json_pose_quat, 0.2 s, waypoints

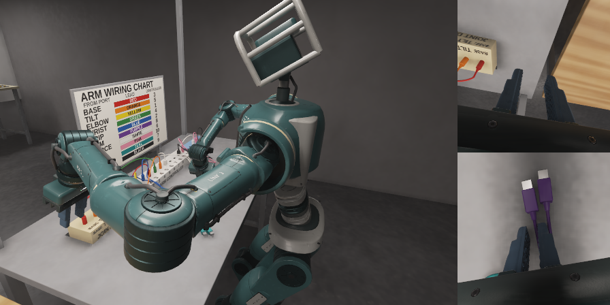R 370 -196 15, 5 -47 -88, -99 -10 0, 13. L 446 410 213, 34 0 -94, 0 100 0, 30. Base. Camera -63 753 598, 30 -87 -39, -94 -33 3
{"right": {"position": [0.370, -0.196, 0.015], "rotation": [0.163, 0.719, -0.651, 0.181], "gripper": 0.013}, "left": {"position": [0.446, 0.410, 0.213], "rotation": [0.172, 0.000, 0.985, -0.002], "gripper": 0.030}, "base": [0.000, 0.000, 0.000]}

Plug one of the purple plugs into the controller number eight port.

{"right": {"rotation": [0.162, 0.721, -0.649, 0.182], "gripper": 0.000}, "left": {"rotation": [0.176, -0.001, 0.984, -0.004]}}
